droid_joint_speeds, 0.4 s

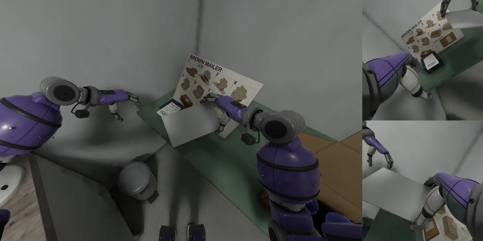R joints 22 16 2 135 44 -74 -3, 440 -107 1026, 31 39 -87, 81 37 45, 96, tips 15 -19 119, 20 110 122, 5 110 123, -12 109 120. L joints 45 57 -23 111 75 -61 -15, 485 218 996, 12 -12 -99, -70 70 -17, 73, tips 15 -3 124, 21 -91 125, 4 -91 125, -12 -91 122. Torso joints 485. Base. Head 0 51. Camera 134 1 1371, 63 0 -77, 0 -100 0

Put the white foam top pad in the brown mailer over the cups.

[0.00, 0.00, -0.01, 0.00, -0.01, 0.00, 0.00, 0.00, 0.000, 0.000, 0.000, 0.000, 0.000, 0.000, 0.000, 0.000, 0.000, 0.000, 0.000, 0.000, -0.01, 0.00, 0.01, 0.00, 0.01, 0.00, -0.01, 0.24, 0.000, 0.000, 0.000, 0.000, 0.000, 0.000, 0.000, 0.000, 0.000, 0.000, 0.000, 0.000, 0.000, -0.073, -0.056, -0.493, 0.00, 0.00]
